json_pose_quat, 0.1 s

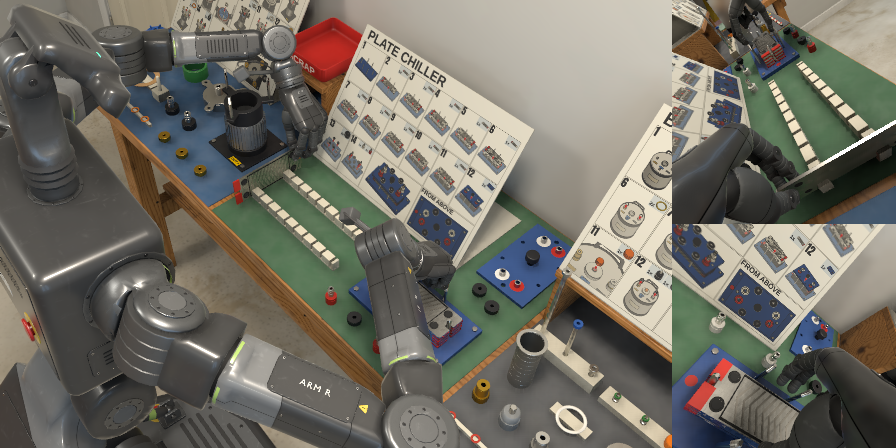R 480 -222 73, -1 -2 -100, 100 5 -2, 61, tips 15 8 125, 24 84 126, 6 84 126, -10 43 56, -22 42 51. L 528 203 53, -14 0 -99, -5 100 0, 2, tips 15 -37 125, 24 -53 126, 6 -53 126, -10 -40 66, -21 -39 60. Base. Camera -105 -747 1103, 41 53 -75, 79 -61 0
{"right": {"position": [0.480, -0.222, 0.073], "rotation": [0.001, 0.690, 0.723, -0.011], "gripper": 0.061, "thumb": [0.015, 0.008, 0.125], "index": [0.024, 0.084, 0.126], "middle": [0.006, 0.084, 0.126], "ring": [-0.010, 0.043, 0.056], "little": [-0.022, 0.042, 0.051]}, "left": {"position": [0.528, 0.203, 0.053], "rotation": [0.068, 0.024, -0.997, 0.000], "gripper": 0.002, "thumb": [0.015, -0.037, 0.125], "index": [0.024, -0.053, 0.126], "middle": [0.006, -0.053, 0.126], "ring": [-0.010, -0.040, 0.066], "little": [-0.021, -0.039, 0.060]}, "base": [0.000, 0.000, 0.000]}

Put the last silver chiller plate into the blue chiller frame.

{"right": {"position": [0.481, -0.215, 0.107], "rotation": [-0.037, 0.683, 0.729, 0.007], "gripper": 0.076, "thumb": [0.015, 0.002, 0.125], "index": [0.024, 0.093, 0.126], "middle": [0.006, 0.093, 0.126], "ring": [-0.010, 0.042, 0.060], "little": [-0.022, 0.041, 0.054]}, "left": {"position": [0.528, 0.203, 0.052], "gripper": 0.000, "thumb": [0.016, -0.045, 0.122], "index": [0.022, -0.049, 0.124], "middle": [0.006, -0.051, 0.124], "ring": [-0.010, -0.040, 0.064]}}
